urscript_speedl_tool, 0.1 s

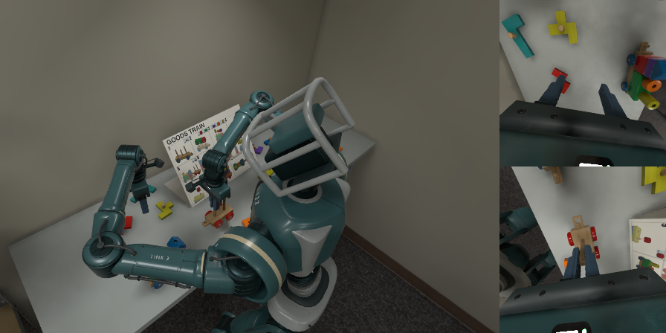R -62 794 682, 0 100 1, -70 0 72, 9. L -306 773 660, 0 100 0, 51 0 -86, 65. Base. Camera 938, 5 66 75, 100 -8 0

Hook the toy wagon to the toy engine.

speedl(in_tool([0.173, -0.054, 0.041, 0.00, 0.00, 0.00]), a=5) # right
rq_move(254) # right
speedl(in_tool([0.000, 0.000, 0.000, 0.00, 0.00, 0.00]), a=5) # left
rq_move(105) # left
set_base([0.000, 0.000, 0.00])
